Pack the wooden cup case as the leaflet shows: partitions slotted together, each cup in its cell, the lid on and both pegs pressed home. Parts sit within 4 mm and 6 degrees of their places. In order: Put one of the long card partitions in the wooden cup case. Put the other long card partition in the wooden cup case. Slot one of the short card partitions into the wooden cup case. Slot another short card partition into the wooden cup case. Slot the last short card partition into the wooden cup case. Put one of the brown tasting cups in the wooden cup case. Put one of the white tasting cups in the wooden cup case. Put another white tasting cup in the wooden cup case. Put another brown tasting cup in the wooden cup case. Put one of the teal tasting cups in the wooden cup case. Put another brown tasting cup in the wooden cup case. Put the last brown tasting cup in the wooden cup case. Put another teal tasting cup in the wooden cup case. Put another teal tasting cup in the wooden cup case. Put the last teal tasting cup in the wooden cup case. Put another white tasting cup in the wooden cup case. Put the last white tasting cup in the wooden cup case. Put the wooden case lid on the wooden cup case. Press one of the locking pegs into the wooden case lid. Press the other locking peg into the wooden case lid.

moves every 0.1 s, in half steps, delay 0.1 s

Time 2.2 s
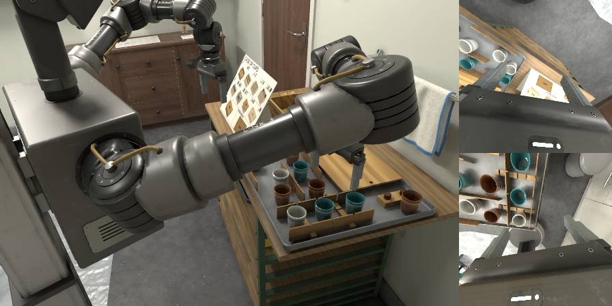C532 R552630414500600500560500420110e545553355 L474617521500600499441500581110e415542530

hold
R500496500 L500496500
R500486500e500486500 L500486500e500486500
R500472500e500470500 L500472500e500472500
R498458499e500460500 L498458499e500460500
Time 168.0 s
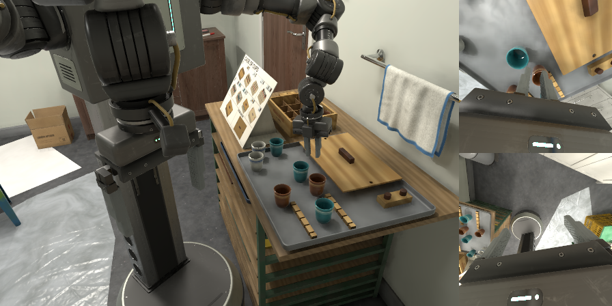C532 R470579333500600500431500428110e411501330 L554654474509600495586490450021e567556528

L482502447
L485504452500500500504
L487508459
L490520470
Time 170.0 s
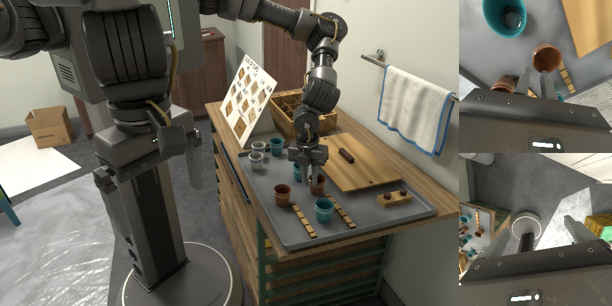C532 R470579333500600500431500428110e411502330 L549667457509599495586489450022e565567509

L499496504
L499488502
L500484500
L501484504
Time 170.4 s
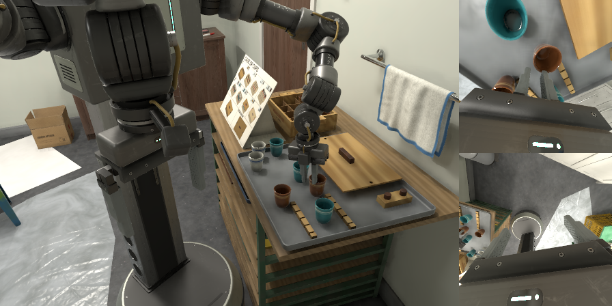C532 R471579333500600500431500427110e411501330 L549666458509600495586490450022e566567510

L500488508
L503494511
L504500514
L504502516
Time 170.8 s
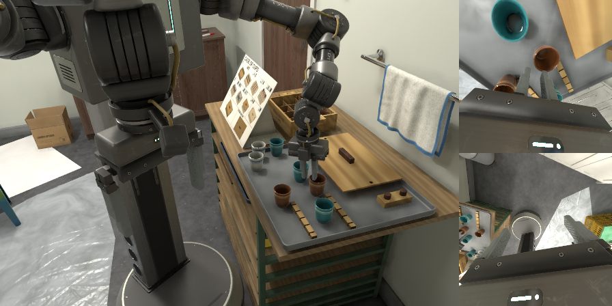C532 R470579333500600500431500427110e411501330 L549664459509600496586490450022e566565511

L504502516
L504502516
L502500515
L502500513
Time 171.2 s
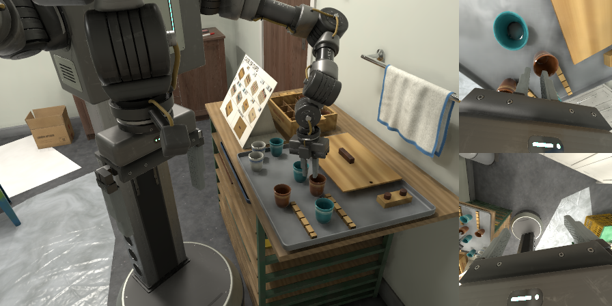C532 R470579333500600500431500428110e411501330 L550664462509600496586490450022e566565515

L503500509
hold
hold
hold
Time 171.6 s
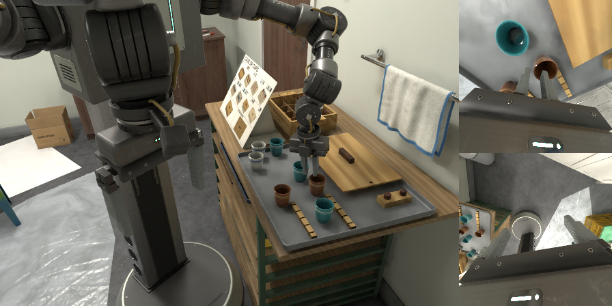C532 R470579333500600500431500428110e411501330 L550664464509600496586490450022e566564517

L500504500
L500510500
L499514502
L501516502
L501516502
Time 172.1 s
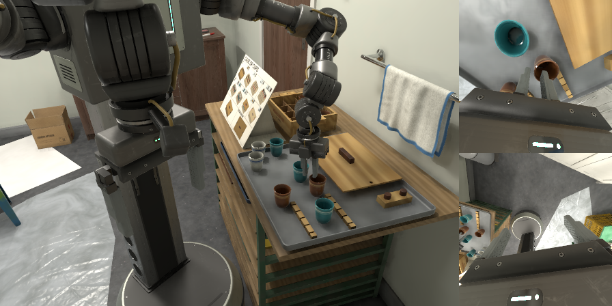C532 R470579333500600500431500428110e411501330 L550666464508600496586491450022e566565517

L499514504
L499510502
L502506501
hold
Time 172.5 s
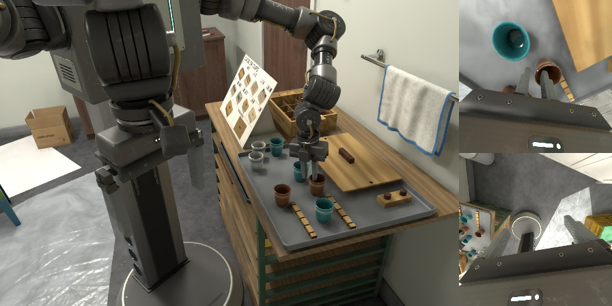C532 R470579333500600500431500428110e411501330 L551669465509600496586490450022e565567517

hold
hold
L500500500500500500478
hold
hold
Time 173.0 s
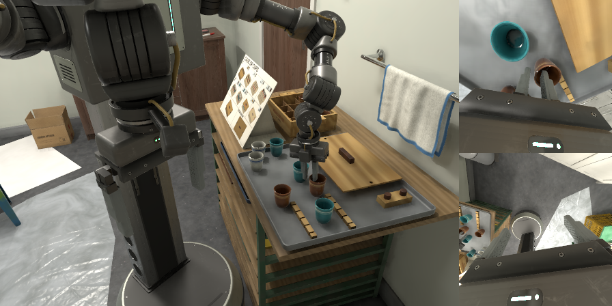C532 R470579333500600500431500428110e411501330 L551669465509600496586490450013e565567517

hold
hold
hold
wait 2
L500490500
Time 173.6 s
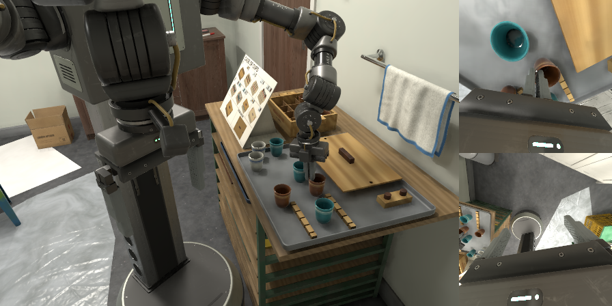C532 R470579333500600500431500428110e411501330 L551669465509600496586490450005e565567517

L500480500e506482500
L500470500
L498464499
L500456500
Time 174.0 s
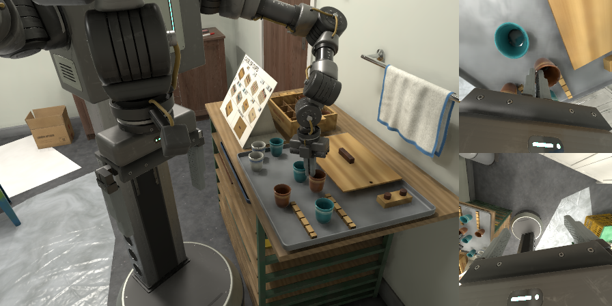C532 R470579333500600500431500428110e411501330 L551665465508600496586490450004e566564517

L499448502
L499440502
L503434505
L509444528
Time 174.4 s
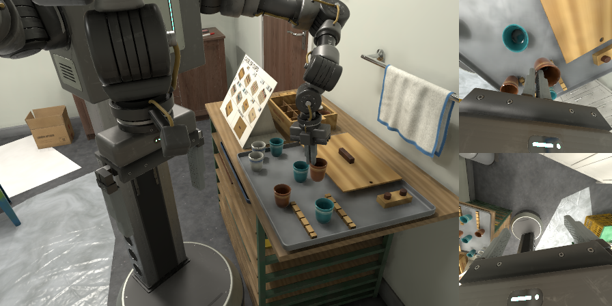C532 R470579333500600500431500428110e411501330 L551653465509600495586490450005e568558519

L515458555
L519476577
L523490590
L526500595
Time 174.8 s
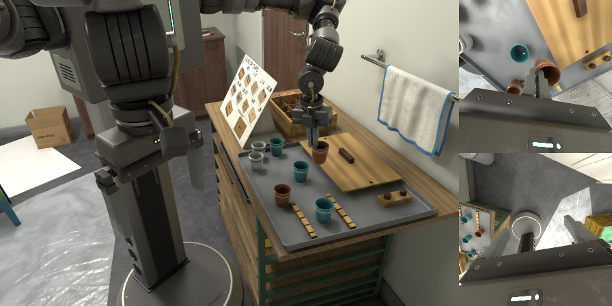C532 R470579333500600500431500428110e411501330 L554645478508600496586491450004e568551531

L527502593
L524498588
L524496587
L527496591
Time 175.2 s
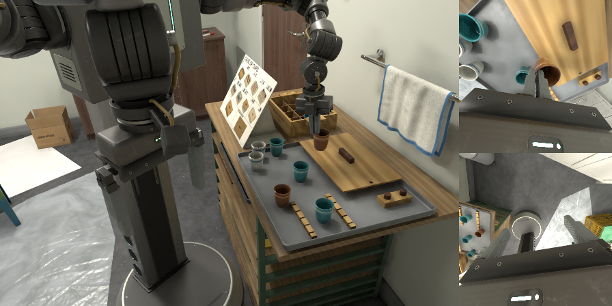C532 R470579333500600500431500428110e411501330 L560645498508600496586491450004e561547552

L528496594
L524498595
L520500594
L518500595
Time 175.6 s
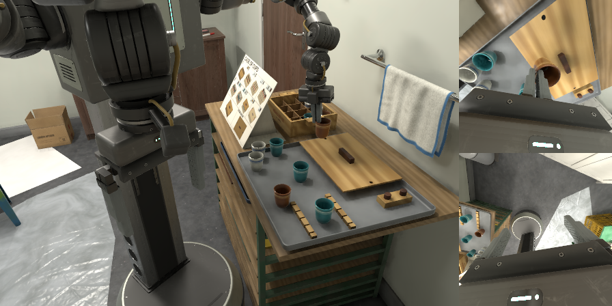C532 R470579333500600500431500428110e411501330 L566644518508600496586491450004e552540569

L513500596
L510500595e452472550
L506500593e453476547
L499500594e455476541
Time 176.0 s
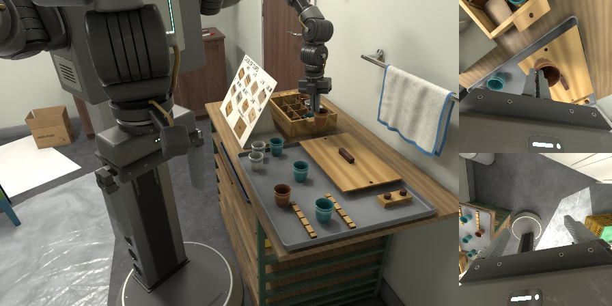C532 R470579333500600500431500428110e411502330 L568645539508600496586491450004e542533580

L494498592
L489498586
L487498586
L488500582
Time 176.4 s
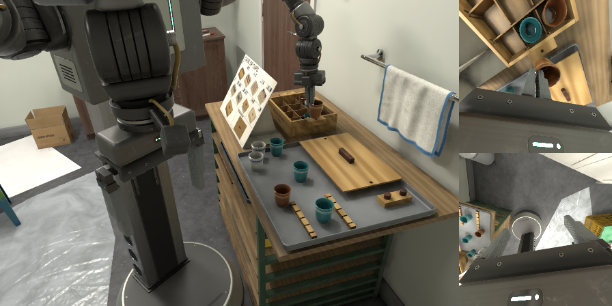C532 R470579333500600500431500427110e411502330 L567645558508600496586491450004e533528588

L489500578
L490498574e472488517
L491496572
L491496566
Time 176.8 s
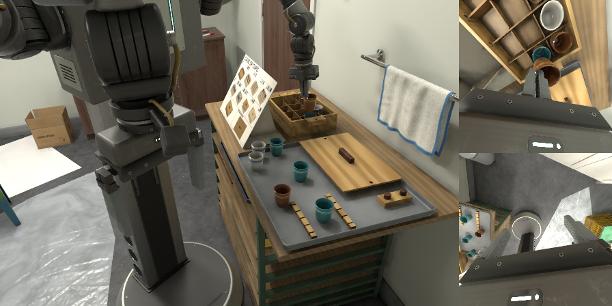C532 R470579333500600500431500428110e411501330 L565645575508600495586491450004e526524592

L488500563
L490504555
L493512552
L497526532
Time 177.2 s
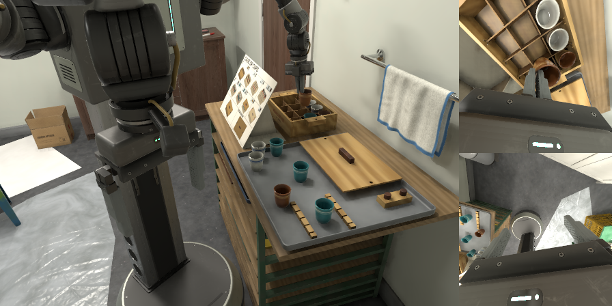C532 R470579333500600500431500428110e411501330 L562645589508600496586491450004e523522593

L498540514
L499544504
L500542500501500498500
L500538500e533524479
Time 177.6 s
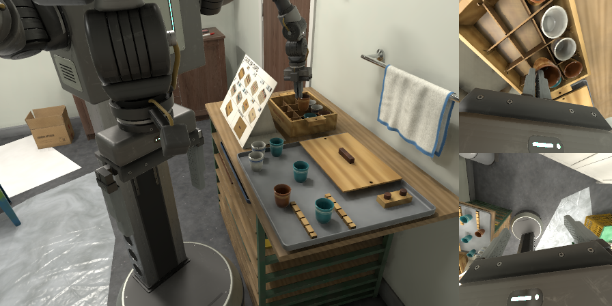C532 R470579333500600500431500428110e411501330 L562654592508600495586490450004e527527591

L498534499e537520473
L498530499e535520475
L501526498
L500522500
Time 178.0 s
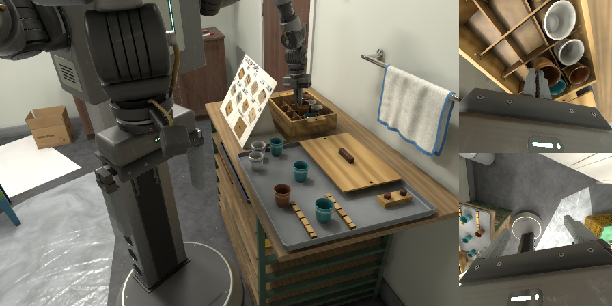C532 R470579333500600500431500428110e411502330 L562661592509599495586490450004e535532586

L501520498
L500516500
L500512500
hold
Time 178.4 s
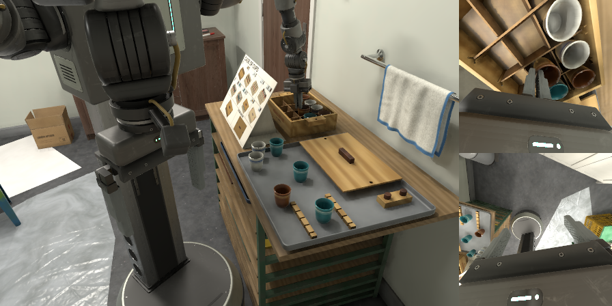C532 R470579333500600500431500428110e411502330 L562665592509600496586490450004e539536583

hold
hold
L498500499
L498504499
L500506500
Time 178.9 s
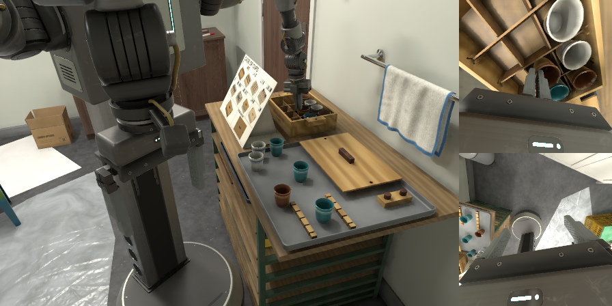C532 R470579333500600500431500428110e411502330 L562666591509599496586490450004e540537582

L500504500
L500504500
L500506500
hold
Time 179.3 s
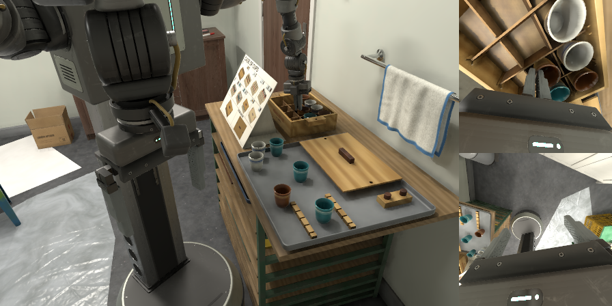C532 R470579333500600500431500428110e411502330 L562667592509599496586490450004e541538581

L498502499
hold
hold
L500500500
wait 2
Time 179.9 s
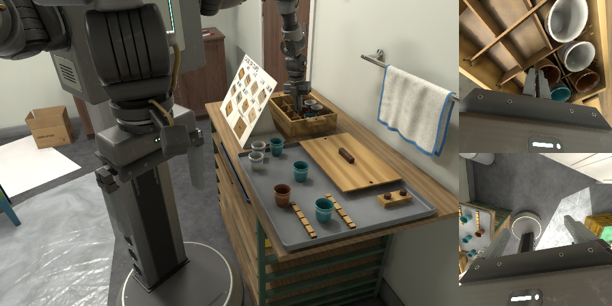C532 R470579333500600500431500428110e411502330 L562668591509599496586490450004e542538581

L500500500499500502514
L500500500499500502510
L500500500500500500500
hold
hold
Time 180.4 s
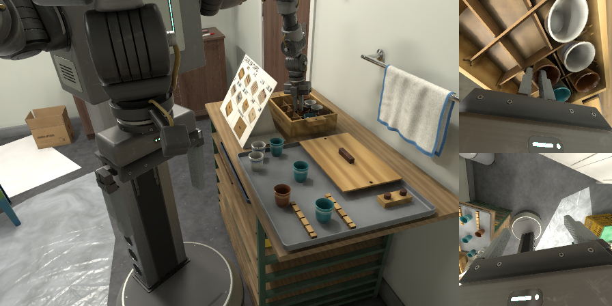C532 R470579333500600500431500428110e411502330 L562668591509600495586490450014e542539580

hold
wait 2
L500490500
L499480498
L496470499
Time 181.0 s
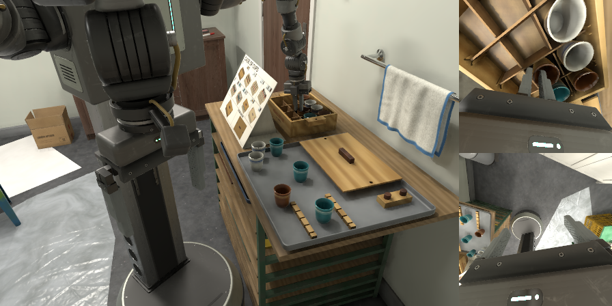C532 R470579333500600500431500428110e411502330 L562667592509600496586490450014e541538581

Re500500500 L498462499e478466518
L499456496e478460517
L501454490
L507460471
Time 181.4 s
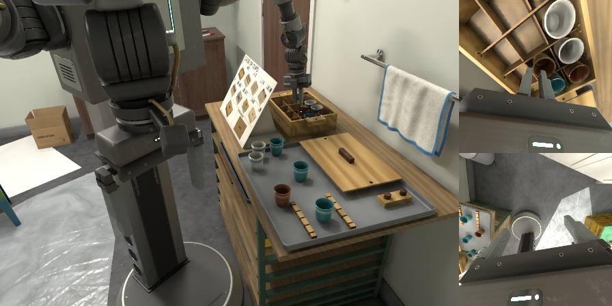C532 R470579333500600500431500428110e411501330 L562658591509600496586490450014e536530585

L508472450500500500504
L512484431
L513492420
L515496413
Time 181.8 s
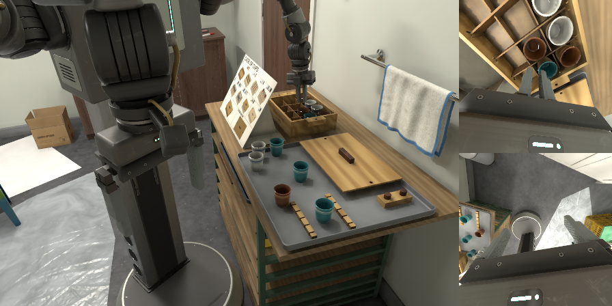C532 R470579333500600500431500428110e411501330 L564653579509599496586490450014e533526588

L515498408500500500505
L516500405500500500505
L516500403
L513498406
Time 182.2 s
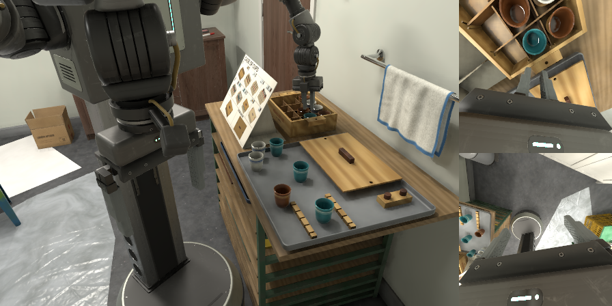C532 R470579333500600500431500428110e411501330 L568653559509599496586490450019e537529585

L509496407
L501498406
L490500407
L482500407
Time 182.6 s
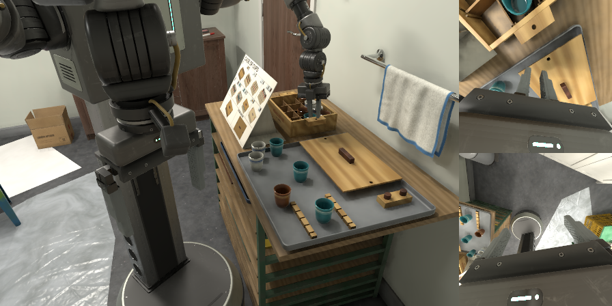C532 R470579333500600500431500428110e411501330 L569652539509600496586490450019e543534579

L475500407
L466504411
L457506414
L452504417
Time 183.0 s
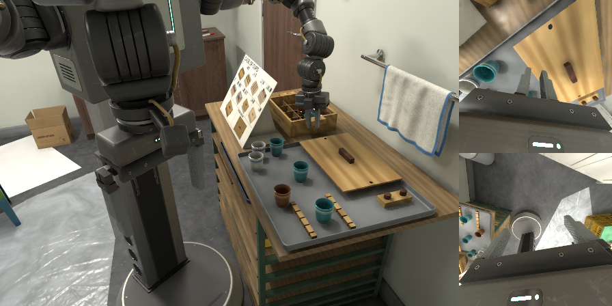C532 R470579333500600500431500428110e411501330 L562653519509599496586490450019e550541571

L449502418
L451502421
L450502423e534536427
L451504425e535534418
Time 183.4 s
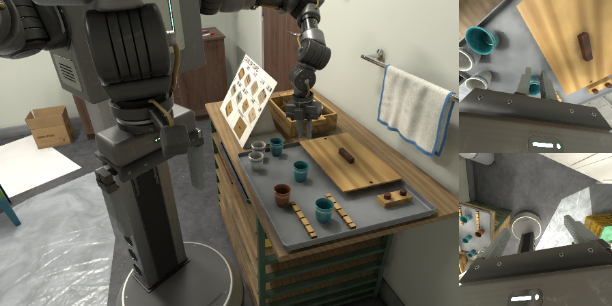C532 R470579333500600500431500428110e411501330 L552653502509599496586490450019e557550558

L452504423
L453502426
L455500428499500502504
L457502433
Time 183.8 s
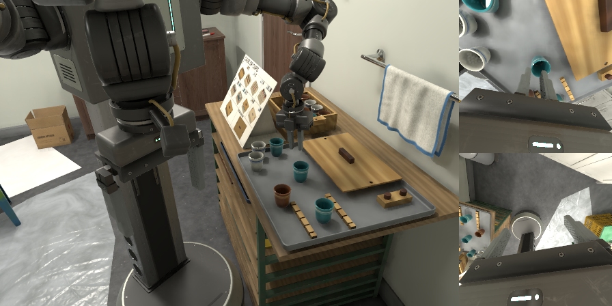C532 R470579333500600500431500428110e411501330 L541654485509599495586490450019e564558539

L461502436500500500500
L463502441e510516403
L465502444e509502398
L466502446e504496401
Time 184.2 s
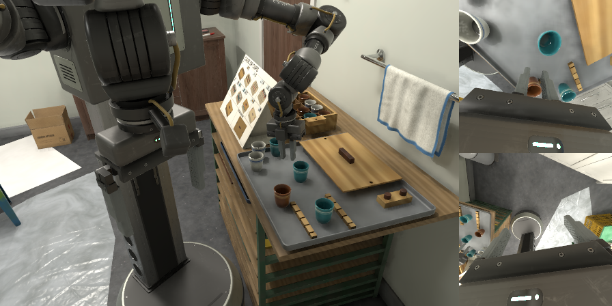C532 R470579333500600500431500427110e411502330 L533654472509600495586490450023e566564519

L465502448e499492404
L468500453500500500503e494494415
L472500454e490494420
L473504457e489492426
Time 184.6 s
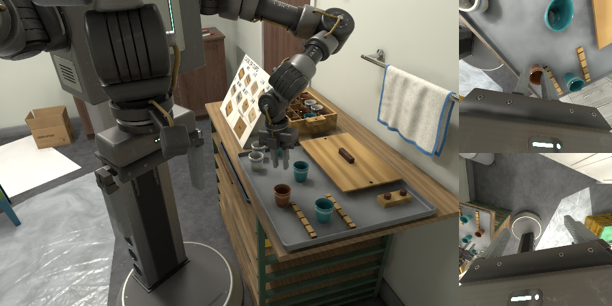C532 R470579333500600500431500428110e411502330 L525655459509599495586490450026e566562495

L478510462500500500496e487498440
L483520472
L489528482
L494532492
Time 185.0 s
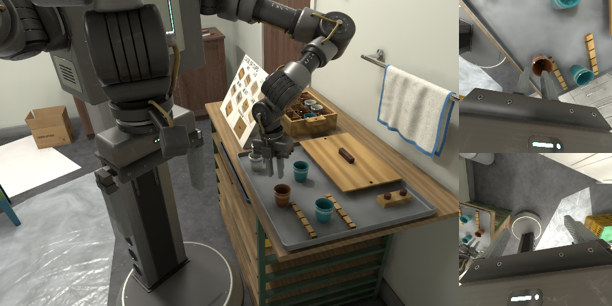C532 R470579333500600500431500428110e411502330 L522658453509599495586490450022e564563486

L500532500
L501530502
L500526500
L500522500
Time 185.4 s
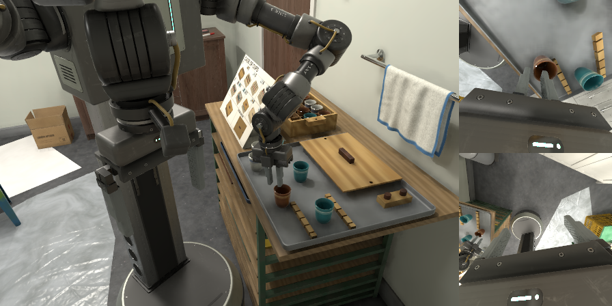C532 R470579333500600500431500427110e411502330 L521665453509600495586490450022e562568487

L498520501
L500516500
L500510500
L500506500
